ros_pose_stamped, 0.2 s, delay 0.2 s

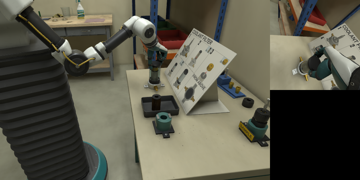R 561 -227 127, 0 0 -100, 92 39 0, 50, tips 16 15 125, 24 80 125, 6 80 125, -10 40 62, -21 39 56. Base. Camera 109 -951 491, 36 78 -52, 90 -43 -2
pose: {position: {x: 0.5610, y: -0.2274, z: 0.1269}, orientation: {x: -0.554, y: -0.832, z: 0.000, w: 0.000}}
gripper: {position: 0.0497}
thumb: {thumb_x: 0.0155, thumb_y: 0.0151, thumb_z: 0.1246}
index: {index_x: 0.0238, index_y: 0.0798, index_z: 0.1255}
middle: {middle_x: 0.0059, middle_y: 0.0798, middle_z: 0.1253}
ring: {ring_x: -0.0098, ring_y: 0.0402, ring_z: 0.0617}
little: {little_x: -0.0211, little_y: 0.0394, little_z: 0.0559}
base: {forward: 0.0000, left: 0.0000, turn_left: 0.000}

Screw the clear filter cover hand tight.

pose: {position: {x: 0.5616, y: -0.2269, z: 0.1263}, orientation: {x: -0.867, y: -0.498, z: 0.001, w: -0.001}}
gripper: {position: 0.0351}
thumb: {thumb_x: 0.0191, thumb_y: 0.0589, thumb_z: 0.1095}
index: {index_x: 0.0211, index_y: 0.0541, index_z: 0.1195}
middle: {middle_x: 0.0057, middle_y: 0.0552, middle_z: 0.1173}
ring: {ring_x: -0.0097, ring_y: 0.0407, ring_z: 0.0574}
little: {little_x: -0.0202, little_y: 0.0405, little_z: 0.0536}
